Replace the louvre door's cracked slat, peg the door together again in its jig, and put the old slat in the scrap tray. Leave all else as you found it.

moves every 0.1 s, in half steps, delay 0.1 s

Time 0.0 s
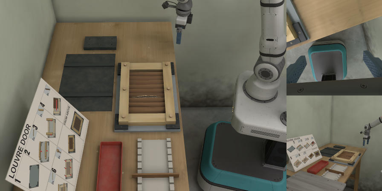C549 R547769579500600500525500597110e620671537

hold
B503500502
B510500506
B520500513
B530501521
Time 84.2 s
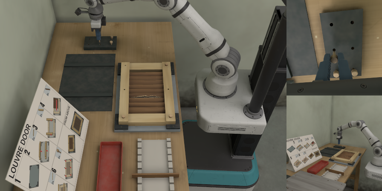C549 R444785594500600500500500600014e526700560

hold
R501504498
R500510500
R502512501
R502510501
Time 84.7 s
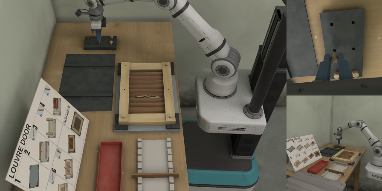C549 R444786594500600500500500600014e526700560

R502508501
R500510500
R502512501
R502512501
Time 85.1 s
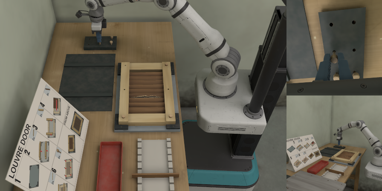C549 R444789594500600500500500600014e525701560

R502512499
R502512499
hold
hold
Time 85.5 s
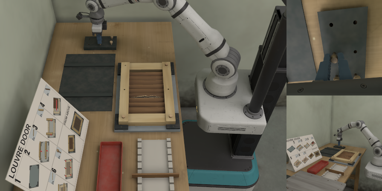C549 R444791594499600500500500600013e525701560

R502500501
hold
hold
R502500501501500498514
R502500501501500498513
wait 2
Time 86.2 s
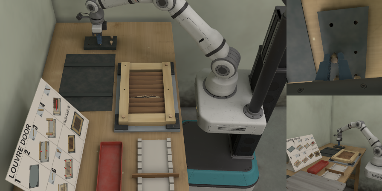C549 R444791594500600500500500600014e525701560

hold
hold
hold
hold
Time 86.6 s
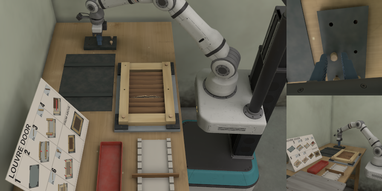C549 R445792594500600500500500600026e525701560

hold
R500494500
R499486502
R500474500
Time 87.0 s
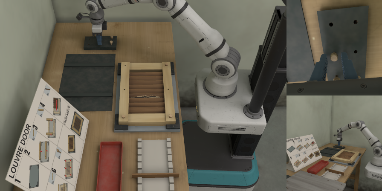C549 R445791594500600500500500600026e525701560

R500464500
R502456499
R509454496
R524460488
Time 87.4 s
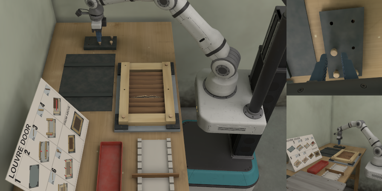C549 R445785594500600500500500600026e526699559

R541468478
R562482465
R579492456
R589498450
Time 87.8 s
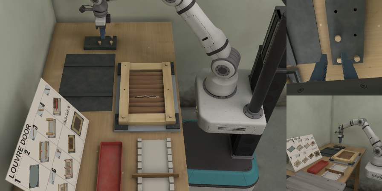C549 R452778590500600500500500600026e534692556

R593500451500500500500
R593500451
R591500449
R589500450
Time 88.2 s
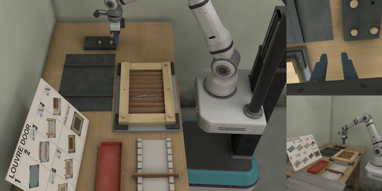C549 R470779580499600500500500600026e549680549

R589502450
R591502451
R594502447
R596500448
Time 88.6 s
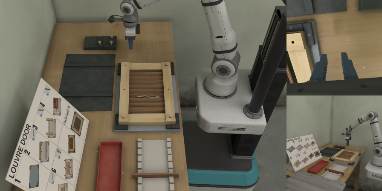C549 R488779570499600501500499600026e563673542

R595500450
R593498451
R590498453
R583498455
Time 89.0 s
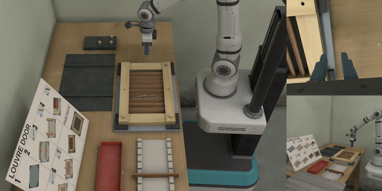C549 R507779560499600501500499600026e581668535

R574498458
R562500465
R550502470
R535508479
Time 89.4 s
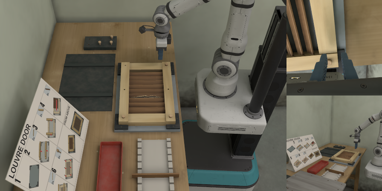C549 R523779552499600501500499600026e596667530

R521512485
R513518491
R510520494
R507520498
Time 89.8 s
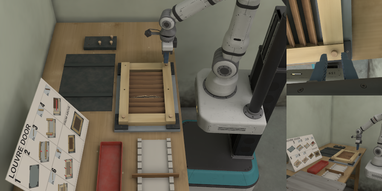C549 R528781548500600500500500600026e601668529

R502516501
R499510502
hold
R500500500
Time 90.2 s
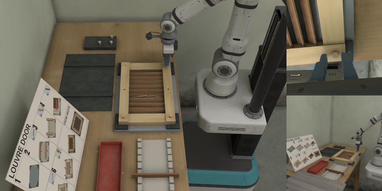C549 R529785548500600500500500600026e599667529

hold
hold
R499504502
R499508502
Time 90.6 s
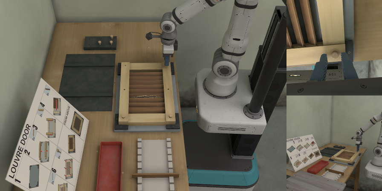C549 R529785548500600500500500600026e599667529

R499512502
R499514502
R499514502
R498512499
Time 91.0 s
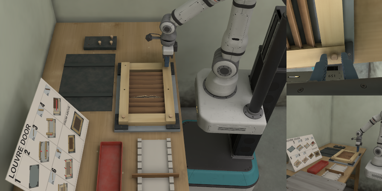C549 R529787549500600500500500600026e597667530

R501508498
hold
R500500500
hold
hold
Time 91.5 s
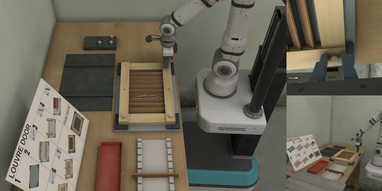C549 R529789548500600500500500600026e595667530

R500500500500500500474
R502500501
hold
hold
hold
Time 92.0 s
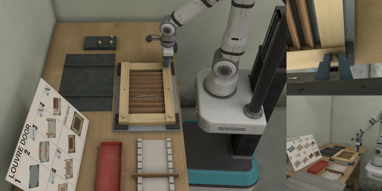C549 R529789548500600500500500600014e595667530

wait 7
R499498502
R499496502500502500500
R500496500500516500500
R500496500500536500500
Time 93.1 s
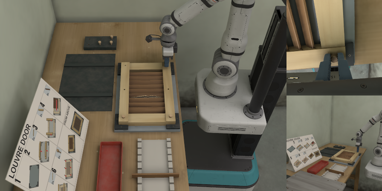C549 R529788549500600500500500600013e595667530

R500496500500558500500
R500496500500576500500
R500498500500586500500
R502498501500588500500
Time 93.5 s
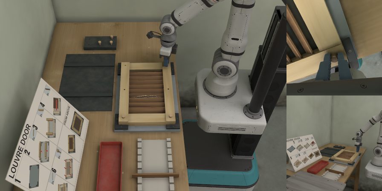C549 R529788549500600500536500593013e596667530

R502498501500588500500
R500498500500588500500
R500498500500588500500
R500496500500588500500
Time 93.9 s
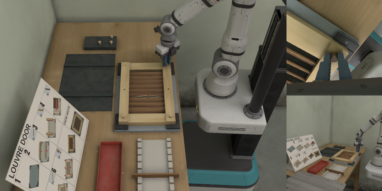C549 R529788549500600500583500556013e596667530

R500496500500588500500
R500498500500584500500
R500500500500570500500
R500498500500550500500
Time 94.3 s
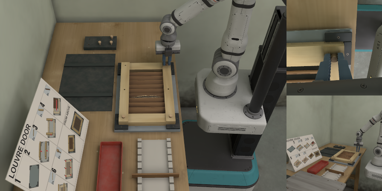C549 R529788549501600500600499499013e596667530

R500498500500510500500
R500498500500472500500
R502498501500436500500
R502498501500416500500
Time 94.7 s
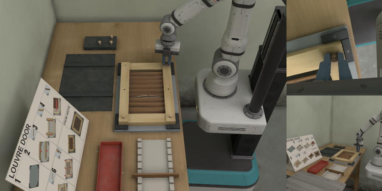C549 R529788549501600500599499487013e596667530

R500498500500406500500
R500498500500406500500
R500496500500404500500
R500496500500404500500
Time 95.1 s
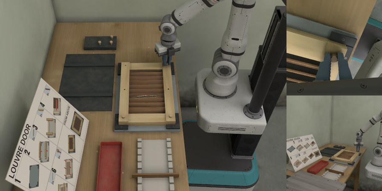C549 R529788549500600500589499546013e596667530

R500498500500404500500
R500498500500404500500
R500498500500404500500
R500498500500404500500
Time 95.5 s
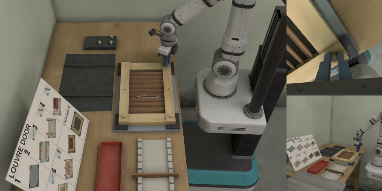C549 R529788549500600500541500591013e596667530

R500498500500404500500
R500496500500404500500
R500496500500404500500
R500496500500404500500
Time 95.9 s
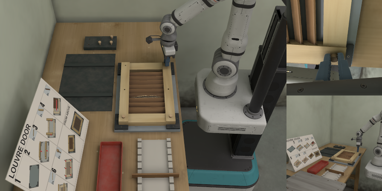C549 R529787549500600500476500597013e596667530

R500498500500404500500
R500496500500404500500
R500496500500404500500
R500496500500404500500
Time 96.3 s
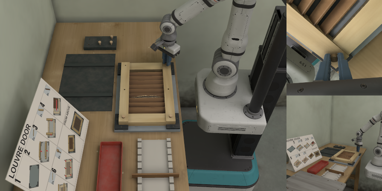C549 R529787549500600500421500561013e596667530

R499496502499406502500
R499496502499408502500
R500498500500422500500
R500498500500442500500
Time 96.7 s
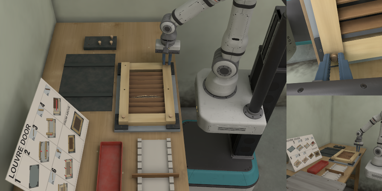C549 R529787549500600499400500500015e597667530

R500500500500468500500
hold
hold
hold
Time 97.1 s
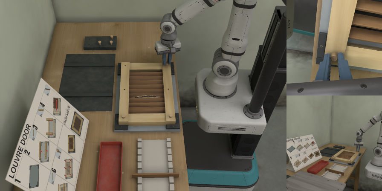C549 R529786549500600499404500473013e597667530

R502500501500502500509
hold
hold
hold
hold
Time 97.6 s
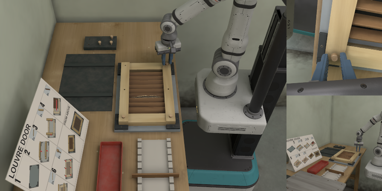C549 R529787549500600499403500474022e597667530

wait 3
R498504499
R498510499
R500512500
R500510500
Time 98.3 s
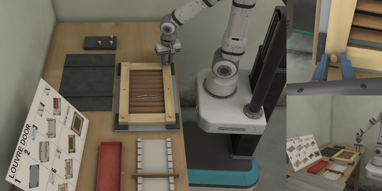C549 R529788549500600499403500474022e596667530

R500506500
hold
hold
hold
R500500500500500500478
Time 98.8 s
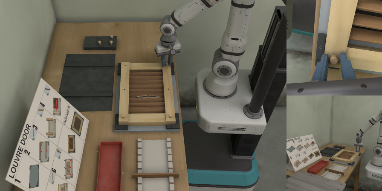C549 R529789549500600499403500474022e595667530

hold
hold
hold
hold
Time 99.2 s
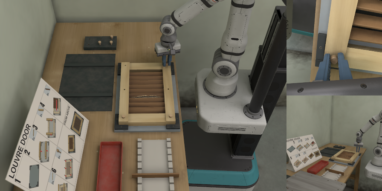C549 R529789549500600499403500474013e595667530

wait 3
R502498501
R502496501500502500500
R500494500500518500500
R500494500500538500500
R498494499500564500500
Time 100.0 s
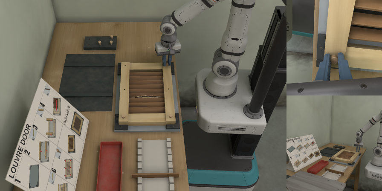C549 R529788549500600499402500481015e595667530

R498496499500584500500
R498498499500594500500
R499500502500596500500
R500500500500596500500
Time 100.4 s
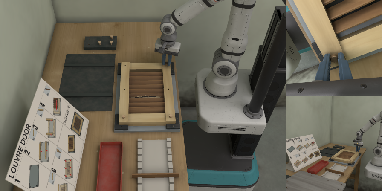C549 R529788549499600499407500538014e596667530

R500498500500596500500
R500498500500594500500
R502498501500594500500
R502498501500596500500
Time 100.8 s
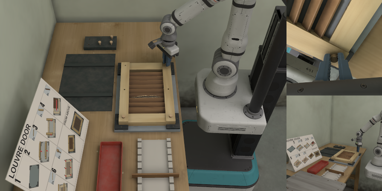C549 R529788549499600500450500587014e596667530

R501498498500596500500
R501498498500596500500
R500496500500596500500
R499496502498596499500
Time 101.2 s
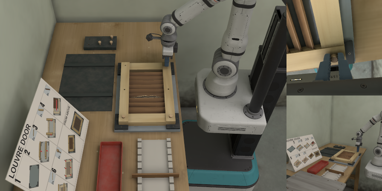C549 R529788548499600501514499599014e597667530

R499496502498596499500
R501498502500596500500
R502498501502596501500
R500498500500596500500
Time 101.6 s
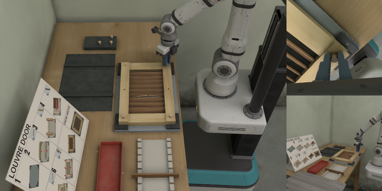C549 R529787549500600500573500569014e596667530

R501498498500596500500
R501498498500596500500
R501498498500592500500
R500496500500578500500
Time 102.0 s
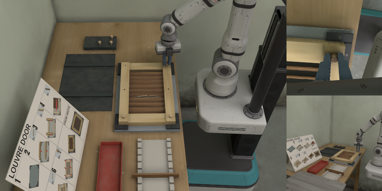C549 R529787548500600501600500509014e597667530

R500496500500558500500
R500498500500532500500
hold
hold
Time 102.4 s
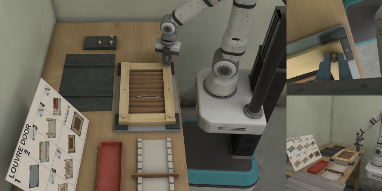C549 R529787548501600500597499475014e597667530

hold
R500496500500482500500
R500496500500460500500
R500498500499434502500
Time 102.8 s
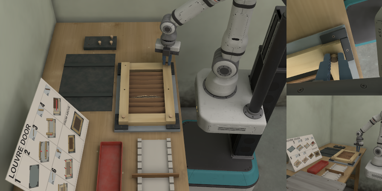C549 R529787548501600500598499482014e597667530

R500498500500416500500
R500496500500406500500
R500496500500404500500
R498496499500404500500
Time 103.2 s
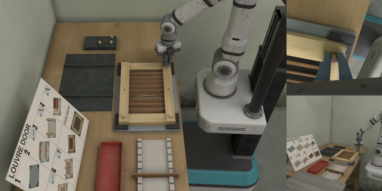C549 R529787548500600501592500539014e597667530

R498496499500404500500
R498496499500404500500
R500496500500404500500
R499496502500404500500
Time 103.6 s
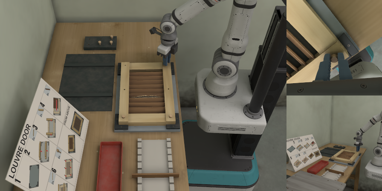C549 R529786548500600501548500588014e597667530

R499496502500404500500
R499498502500404500500
R499498502500404500500
R500496500500404500500
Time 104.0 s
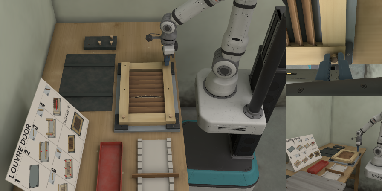C549 R529786549500600500484500599014e597667530

R502496501500404500500
R502496501502404501500
R502496501500404500500
R502496501500404500500
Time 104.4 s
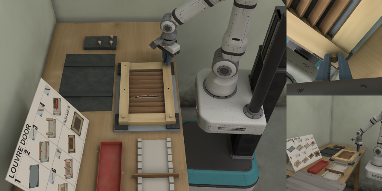C549 R529786549499600500426500568014e598667530

R502496501500404500500
R502496501502404501500
R502496501500408500500
R502498501500424500500
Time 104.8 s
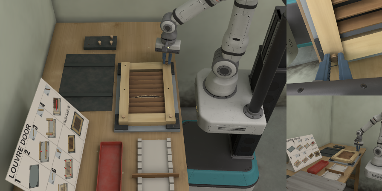C549 R529785549499600500400499507014e598667529

R500498500500444500500
R500498500502468501500
hold
R500498500500498500500
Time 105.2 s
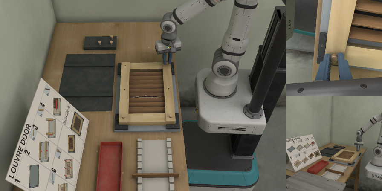C549 R529785549500600500404500474014e599667529

hold
hold
R500498500500518500500
R500498500500540500500
R500498500500566500500
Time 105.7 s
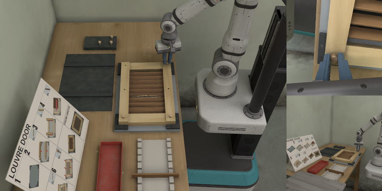C549 R529785549500600499402500481014e599667529

R500498500500584500500
R499498502500594500500
R499498502500596500500
R500498500500596500500
